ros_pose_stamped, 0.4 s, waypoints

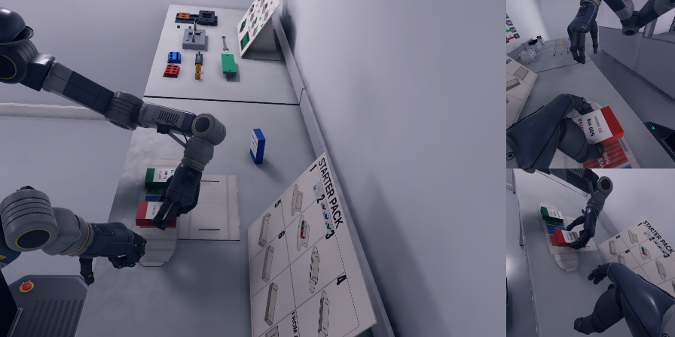R 404 -290 980, -1 0 -100, 77 64 0, 75, tips 16 2 125, 24 92 126, 6 91 126, -10 40 66, -21 39 60. L 467 -73 911, -49 -1 -87, -1 100 0, 56, tips 15 -12 125, 24 -83 125, 6 -83 125, -10 -43 56, -22 -42 51. Base. Camera 571 -805 1634, 12 78 -61, 99 -7 10
right_pose: {position: {x: 0.4035, y: -0.2905, z: 0.9804}, orientation: {x: -0.424, y: -0.906, z: 0.001, w: 0.002}}
right_gripper: {position: 0.0749}
right_thumb: {thumb_x: 0.0155, thumb_y: 0.0016, thumb_z: 0.1246}
right_index: {index_x: 0.0240, index_y: 0.0917, index_z: 0.1256}
right_middle: {middle_x: 0.0061, middle_y: 0.0913, middle_z: 0.1256}
right_ring: {ring_x: -0.0101, ring_y: 0.0399, ring_z: 0.0661}
right_little: {little_x: -0.0212, little_y: 0.0392, little_z: 0.0598}
left_pose: {position: {x: 0.4675, y: -0.0733, z: 0.9111}, orientation: {x: 0.003, y: -0.968, z: 0.003, w: 0.252}}
left_gripper: {position: 0.0561}
left_thumb: {thumb_x: 0.0152, thumb_y: -0.0118, thumb_z: 0.1245}
left_index: {index_x: 0.0238, index_y: -0.0828, index_z: 0.1255}
left_middle: {middle_x: 0.0063, middle_y: -0.0829, middle_z: 0.1252}
left_ring: {ring_x: -0.0101, ring_y: -0.0431, ring_z: 0.0558}
left_little: {little_x: -0.0221, little_y: -0.0419, little_z: 0.0510}
base: {forward: 0.0000, left: 0.0000, turn_left: 0.000}

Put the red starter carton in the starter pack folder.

right_pose: {position: {x: 0.4032, y: -0.2903, z: 0.9805}, orientation: {x: -0.424, y: -0.906, z: 0.001, w: 0.002}}
right_gripper: {position: 0.0750}
right_thumb: {thumb_x: 0.0154, thumb_y: 0.0017, thumb_z: 0.1247}
right_index: {index_x: 0.0238, index_y: 0.0912, index_z: 0.1255}
right_middle: {middle_x: 0.0061, middle_y: 0.0915, middle_z: 0.1256}
right_ring: {ring_x: -0.0101, ring_y: 0.0399, ring_z: 0.0658}
right_little: {little_x: -0.0210, little_y: 0.0393, little_z: 0.0599}
left_pose: {position: {x: 0.4687, y: -0.0711, z: 0.8922}, orientation: {x: -0.001, y: -0.969, z: 0.002, w: 0.248}}
left_gripper: {position: 0.0412}
left_thumb: {thumb_x: 0.0161, thumb_y: -0.0289, thumb_z: 0.1223}
left_index: {index_x: 0.0226, index_y: -0.0733, index_z: 0.1246}
left_middle: {middle_x: 0.0059, middle_y: -0.0738, middle_z: 0.1232}
left_ring: {ring_x: -0.0104, ring_y: -0.0426, ring_z: 0.0559}
left_little: {little_x: -0.0214, little_y: -0.0411, little_z: 0.0509}
